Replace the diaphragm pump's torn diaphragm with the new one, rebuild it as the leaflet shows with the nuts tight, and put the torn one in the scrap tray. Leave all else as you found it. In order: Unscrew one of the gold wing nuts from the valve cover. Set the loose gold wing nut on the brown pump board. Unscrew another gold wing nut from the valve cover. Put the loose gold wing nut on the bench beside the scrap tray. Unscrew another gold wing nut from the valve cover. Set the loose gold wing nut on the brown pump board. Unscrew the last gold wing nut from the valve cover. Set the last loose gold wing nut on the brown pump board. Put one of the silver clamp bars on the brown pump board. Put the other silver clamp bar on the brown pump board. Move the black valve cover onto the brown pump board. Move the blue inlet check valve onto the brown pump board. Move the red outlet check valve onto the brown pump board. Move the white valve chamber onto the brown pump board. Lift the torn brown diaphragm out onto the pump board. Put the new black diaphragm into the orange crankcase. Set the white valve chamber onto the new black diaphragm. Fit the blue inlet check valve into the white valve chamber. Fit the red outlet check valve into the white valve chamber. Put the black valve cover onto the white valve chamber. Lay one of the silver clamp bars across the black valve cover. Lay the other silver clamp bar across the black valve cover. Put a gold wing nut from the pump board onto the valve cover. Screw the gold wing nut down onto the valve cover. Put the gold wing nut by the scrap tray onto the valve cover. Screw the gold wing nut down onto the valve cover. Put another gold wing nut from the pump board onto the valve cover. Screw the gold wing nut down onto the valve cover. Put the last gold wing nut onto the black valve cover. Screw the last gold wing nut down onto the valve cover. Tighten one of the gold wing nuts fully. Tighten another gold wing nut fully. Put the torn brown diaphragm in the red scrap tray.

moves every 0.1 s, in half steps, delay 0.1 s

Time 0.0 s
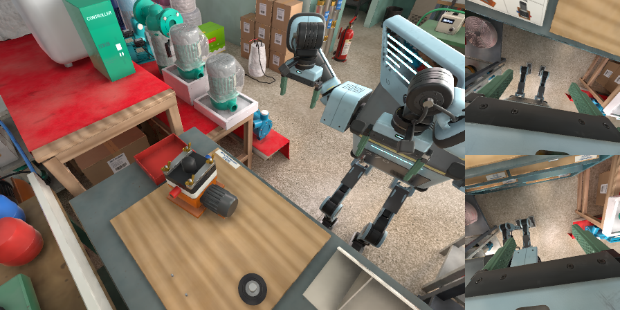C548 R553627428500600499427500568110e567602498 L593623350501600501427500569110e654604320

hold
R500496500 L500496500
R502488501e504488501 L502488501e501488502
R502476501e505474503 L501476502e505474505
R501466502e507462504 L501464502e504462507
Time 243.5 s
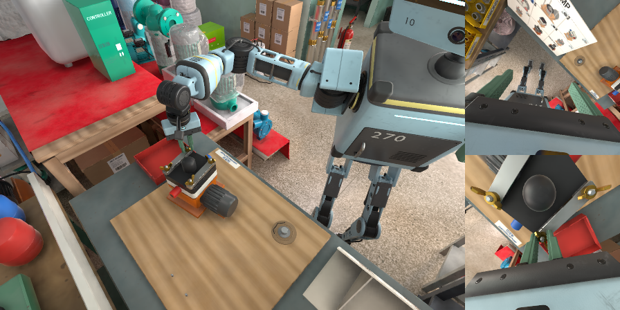C548 R456649393500600500402500482017e503598455 L604576310500600501404500529110e672557321

R502500501500558500500
hold
hold
hold
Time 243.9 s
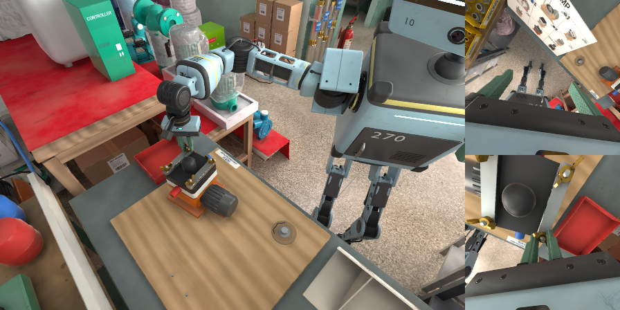C548 R456649393499600499400499507017e503597455 L604576310500600501404500529110e672557321

R502500501501546498500
R502500501501588498500e497506497
R502500501501604498500
R502500501501606498500
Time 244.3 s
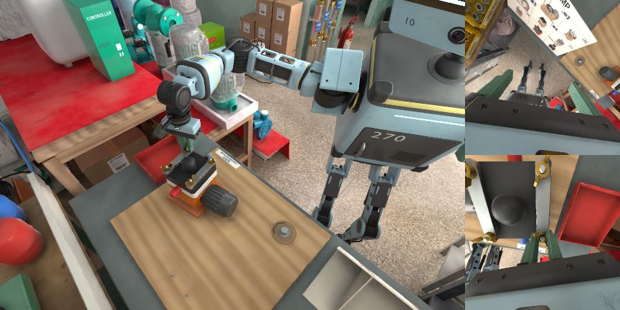C548 R456649393499600500415499552017e503597455 L604576310500600501404500529110e672557321

R502500501501608496500
R502500501501602496500
R502500501501568498500
R502500501501532498500
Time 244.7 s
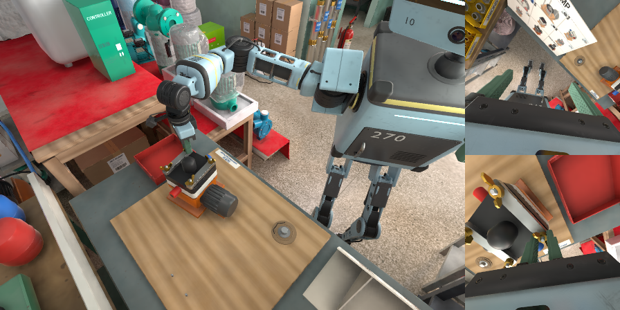C548 R456649393499600500461500592018e503596455 L604576310500600501404500529110e672557321

hold
hold
R502500501501508498518
hold
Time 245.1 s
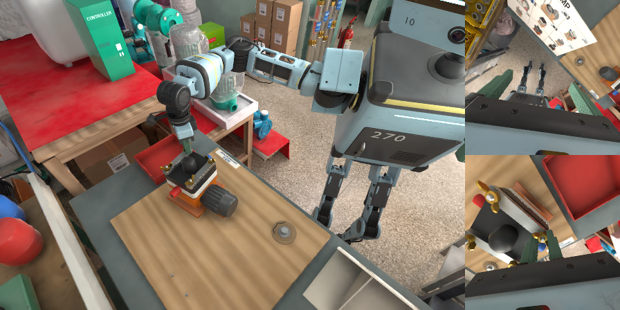C548 R456650393500600500464500593025e503596455 L604576310500600501404500529110e672557321

hold
hold
hold
hold
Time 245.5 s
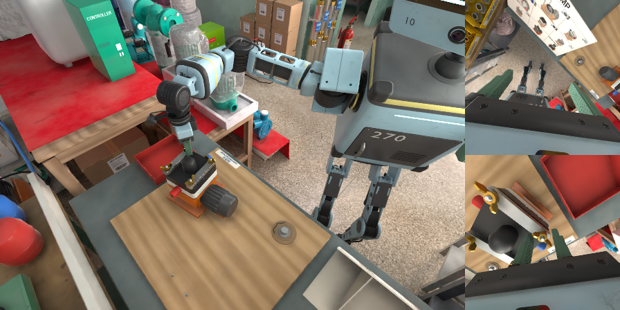C548 R456650393500600500466500594036e503596455 L604576310500600501404500529110e672557321

R500470500500494500500
R502446499499484502500
R513450491499458502500
R523466485500432500500
